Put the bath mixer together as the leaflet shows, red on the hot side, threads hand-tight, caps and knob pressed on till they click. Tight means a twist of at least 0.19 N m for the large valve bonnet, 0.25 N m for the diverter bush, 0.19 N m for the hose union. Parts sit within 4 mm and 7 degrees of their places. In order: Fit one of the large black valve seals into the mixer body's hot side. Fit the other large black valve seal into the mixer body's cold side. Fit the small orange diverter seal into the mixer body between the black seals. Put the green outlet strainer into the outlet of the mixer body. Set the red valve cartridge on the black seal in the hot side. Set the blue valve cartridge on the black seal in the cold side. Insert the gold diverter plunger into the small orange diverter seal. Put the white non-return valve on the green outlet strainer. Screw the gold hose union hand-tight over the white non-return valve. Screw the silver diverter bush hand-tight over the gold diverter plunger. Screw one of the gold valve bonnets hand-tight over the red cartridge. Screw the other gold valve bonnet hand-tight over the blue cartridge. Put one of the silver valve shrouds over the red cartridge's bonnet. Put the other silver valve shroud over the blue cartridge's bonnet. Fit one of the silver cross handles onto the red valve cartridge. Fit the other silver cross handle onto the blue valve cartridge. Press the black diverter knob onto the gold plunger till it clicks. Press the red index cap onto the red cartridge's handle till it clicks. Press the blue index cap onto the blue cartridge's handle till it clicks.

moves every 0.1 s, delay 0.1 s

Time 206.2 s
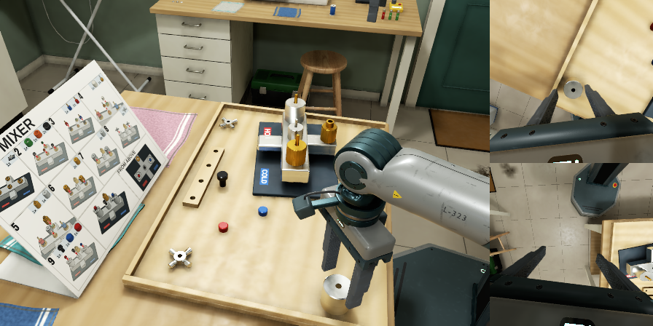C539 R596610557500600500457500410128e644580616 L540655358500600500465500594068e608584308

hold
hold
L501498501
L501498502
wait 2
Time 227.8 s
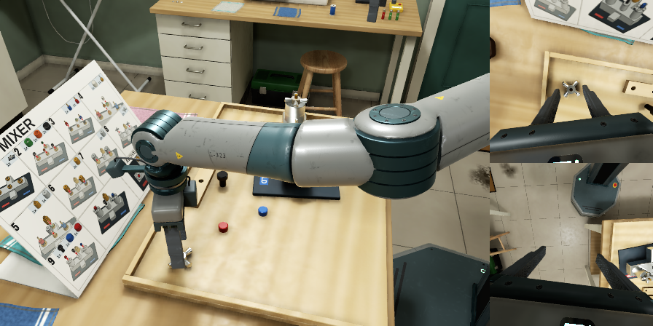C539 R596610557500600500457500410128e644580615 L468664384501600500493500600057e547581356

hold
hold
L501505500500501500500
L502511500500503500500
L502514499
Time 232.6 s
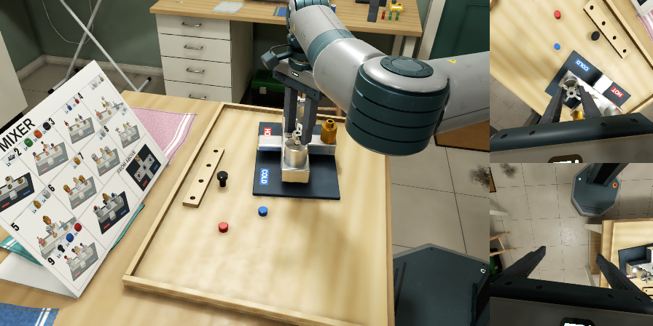C539 R596610557500600500457500410128e644580615 L529639443500600500436500577039e545567359

L501505499
L502505500
L502505500
L502504500
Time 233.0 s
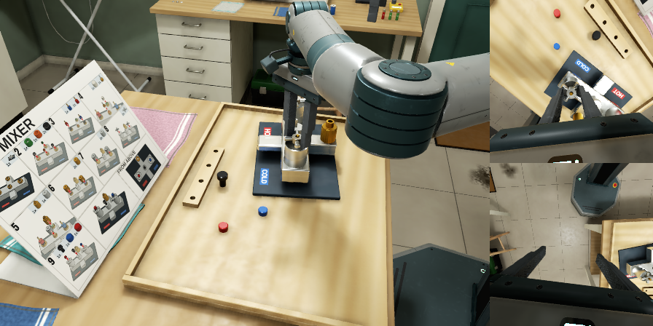C539 R596610557500600500457500410128e644580615 L529641443500600500436500577039e545568359

L501503500
hold
hold
L501499500
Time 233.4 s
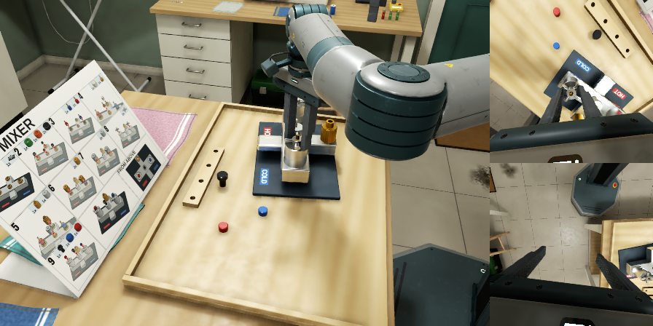C539 R596610557500600500457500410128e644580615 L529642443500600500436500577039e545569359

hold
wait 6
L501499500500500500518
hold
hold
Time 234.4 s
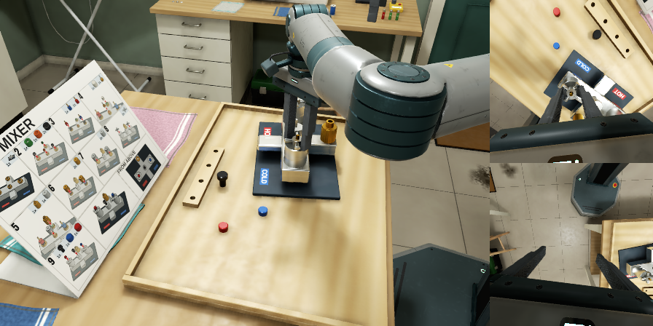C539 R596610557500600500457500410128e644580615 L529642443500600500436500577057e545569359

hold
L501496500
L501483500
L499470500
L487468499
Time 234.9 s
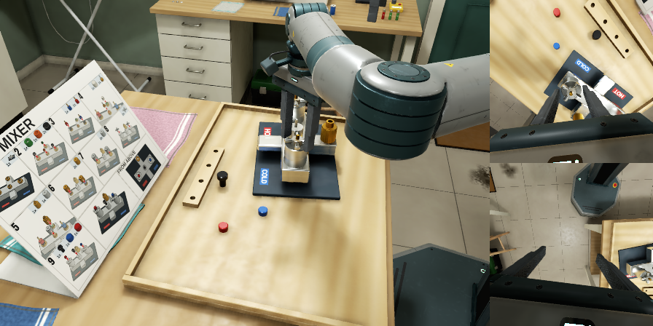C539 R596610557500600500457500410128e644580615 L529637443500600500436500577057e545567359

L472476498500500500496
L455496495
L442515493500500500491e492508513
L436531493e490511517
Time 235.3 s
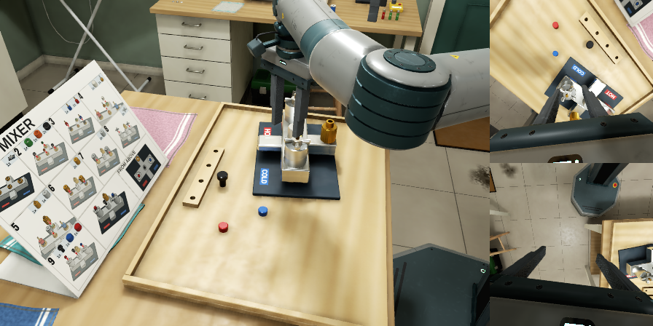C539 R596610557500600500457500410128e644580615 L518633442501600500436500577044e544567362

Re500499500 L437539493
L441545493
L447549493
L461546494
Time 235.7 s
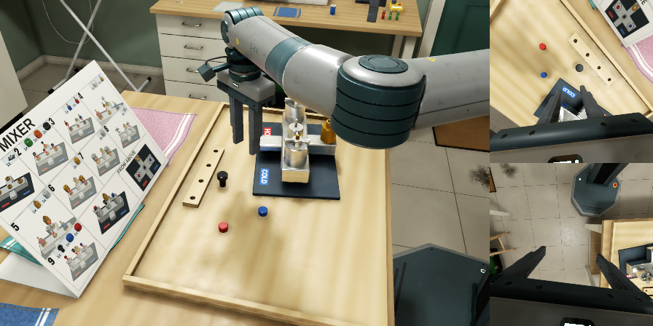C539 R596610557500600500457500410128e644580616 L496647440502600500436501577044e540573369

L475538496500500502503
L488524498
L496510499500500502495
hold
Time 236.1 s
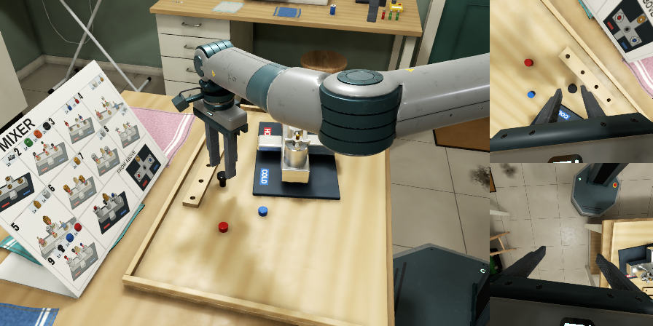C539 R596610557500600500457500410128e644579616 L487659439501600500436501577042e539578372

hold
L501499500
hold
hold
L502507502
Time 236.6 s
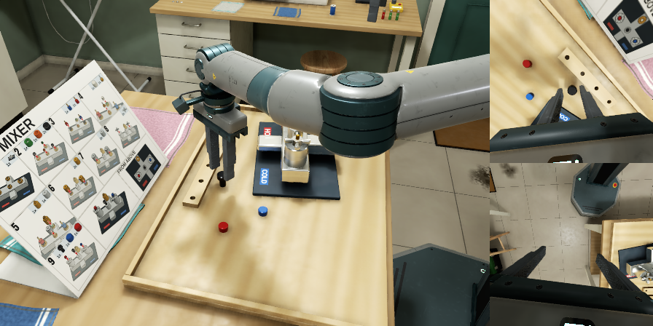C539 R596610557500600500457500410128e644580616 L487659439500600500436500577042e539578372

L502514503
L502516503
L501513502
L501507502
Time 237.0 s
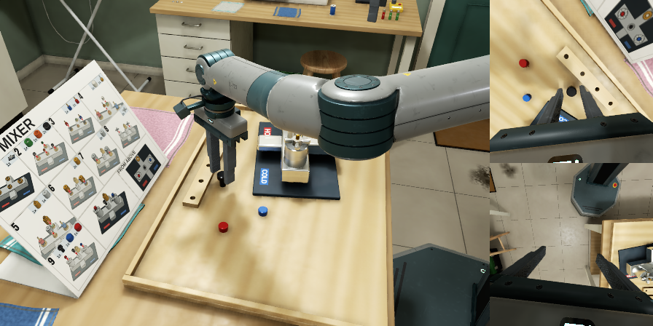C539 R596610557500600500457500410128e644580616 L487665440500600500436500577042e538581373

hold
hold
hold
L501499500500500500475
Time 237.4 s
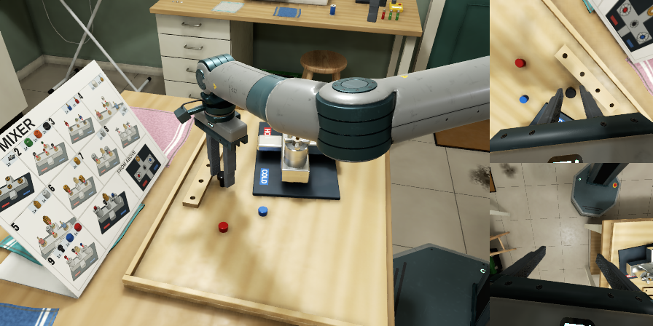C539 R596610557500600500457500410128e644580616 L487665440500600500436500577040e538581373

hold
hold
L502499500
L502499500500500500492
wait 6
L506483501e499489501
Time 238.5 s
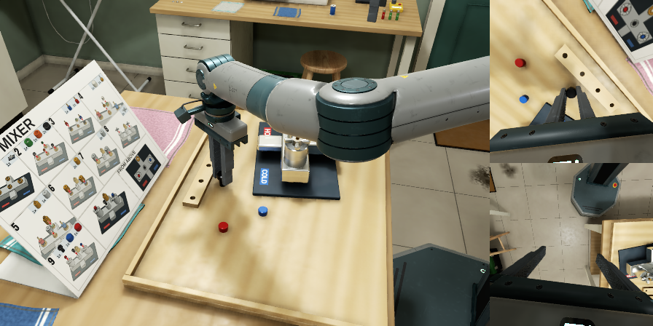C539 R596610557500600500457500410128e644580616 L487665440500600500436500577025e538581373

L512467504
L526452513
L540449522
L550451528
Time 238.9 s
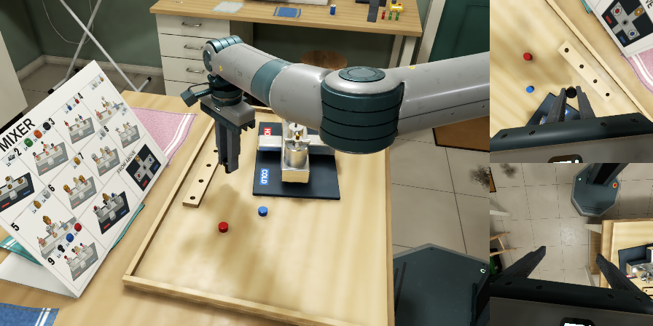C539 R596610557500600500457500410128e644579616 L494652444499600500436499577025e539574371

L554455530
L556459532e497478512
L557462534
L559468535
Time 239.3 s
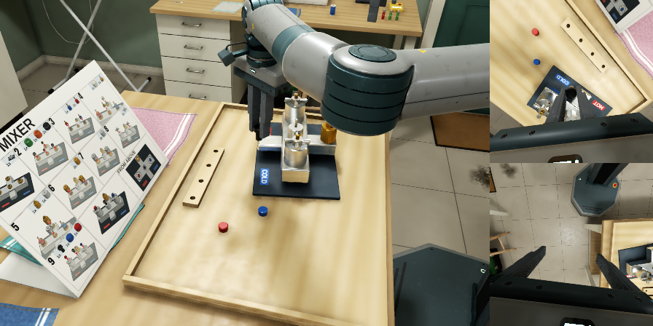C539 R596610557500600500457500410128e644579616 L513637455499600500436499577025e539566373

L558478534
L547494526
L532507517
L517510508
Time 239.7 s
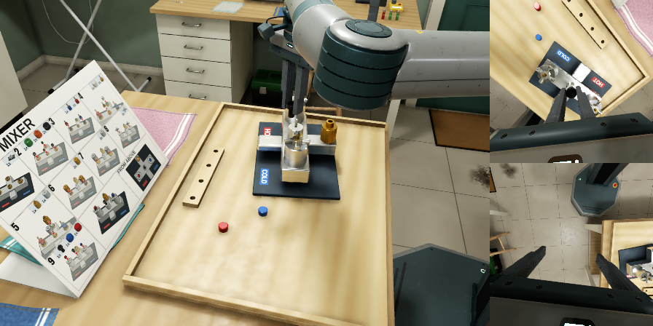C539 R596610557500600500457500410128e644579616 L530633464499600499436500577025e537564379

L508506503
hold
hold
hold
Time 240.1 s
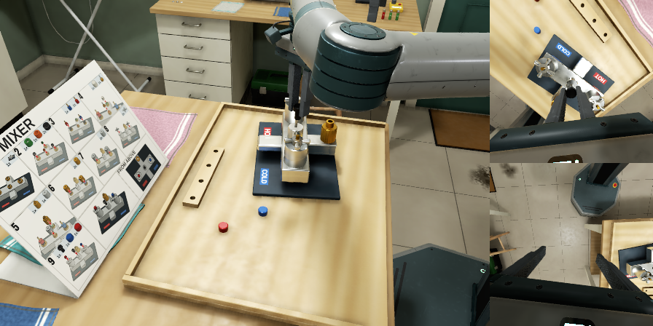C539 R596610557500600500457500410128e644579616 L532635465500600500436500577025e537565380

hold
L500500501
L499502501
L499504501
L500505501
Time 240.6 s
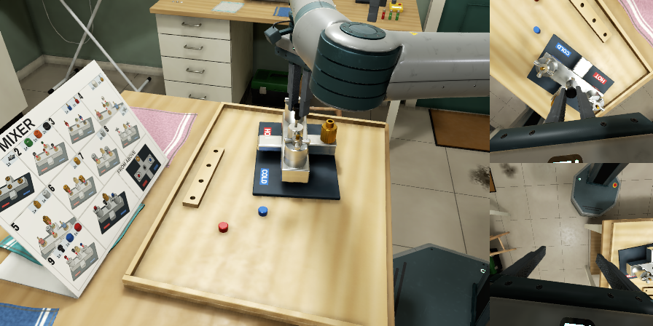C539 R596610557500600500457500410128e644579616 L531636465500600500436500577025e537565380

L501505501
L502505501
L501505501e499501503
L501505500e500500500
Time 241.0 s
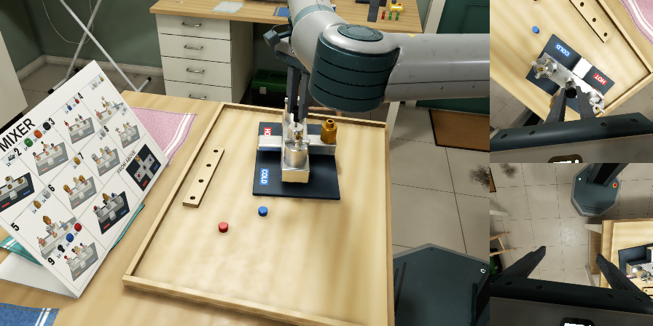C539 R596610557500600500457500410128e644579616 L531638465500600499436500577025e536566381

L501505501
L501505501
L501505501
L501506501
